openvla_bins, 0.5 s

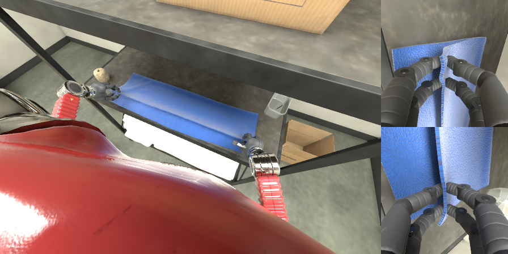R 277 69 648, 19 -22 96, 34 -90 -28, 0, tips 17 -5 146, 18 7 147, -18 6 148, -18 -5 147. L -445 -210 786, 29 -25 92, 30 -89 -34, 0, tips 19 7 147, 18 -6 147, -18 -8 148, -18 7 147. Head 25 63. Camera 1515, 0 -45 -89

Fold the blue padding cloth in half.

122 146 133 114 125 129 0 128 128 128 128 128 128 128 128 128 128 128 128 121 146 133 116 122 131 0 128 128 128 128 128 128 128 128 128 128 128 128 128 128
